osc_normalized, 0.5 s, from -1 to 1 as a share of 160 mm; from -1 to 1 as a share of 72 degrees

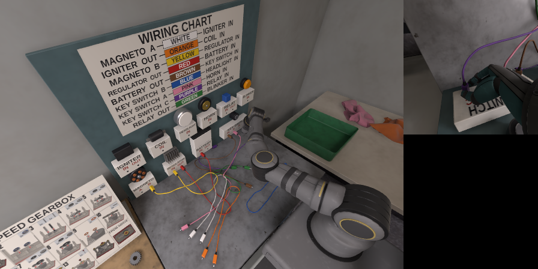R 642 -263 74, 63 -64 -45, 0 57 -82, 2, tips 16 30 103, 16 51 106, 6 38 53. Base. Camera 125 401 800, 60 -40 -69, -62 -78 -8

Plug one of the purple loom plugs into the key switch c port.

[-0.336, 0.181, 0.055, 0.014, 0.131, 0.055, 0.70, -0.009, -0.043, 0.008, 0.001, 0.046, -0.001, 0.001, -0.001, 0.019, 0.002, 0.000, 0.000]
